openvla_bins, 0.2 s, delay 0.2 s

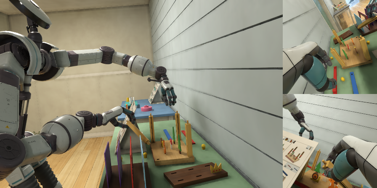R -69 159 1225, 66 56 51, 63 -78 5, 18, tips 22 39 153, 30 77 155, 6 77 155. L 190 62 1546, 13 99 -2, -33 6 94, 44, tips 21 -25 153, 29 -90 154, 6 -90 154. Base. Camera 1252, -9 -99 -11

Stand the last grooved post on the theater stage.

134 123 124 147 144 130 7 128 128 128 128 128 128 128 128 128 128 128 128 128 128 128 95 128 128 128 128 128 128 128 128 128 128 128 128
